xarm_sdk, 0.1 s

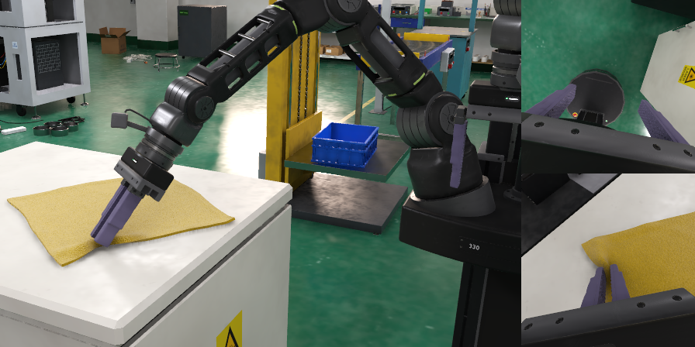R 575 -620 939, 50 -35 -79, -56 -83 0, 11. L 388 -47 1061, 0 0 -100, 0 -100 0, 110. Camera 1269 -26 1347, -86 -39 -32, -42 91 2
right.set_servo_cartesian([574.6, -619.7, 939.0, 179.7, -37.9, -34.2])
right.set_gripper_position(87)
left.set_servo_cartesian([388.3, -46.7, 1061.2, -179.9, 0.1, 0.0])
left.set_gripper_position(850)

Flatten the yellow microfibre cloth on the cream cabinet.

right.set_servo_cartesian([574.7, -618.9, 935.5, 180.1, -37.4, -34.4])
right.set_gripper_position(0)
left.set_servo_cartesian([388.4, -46.6, 1061.4, -180.0, 0.0, 0.0])
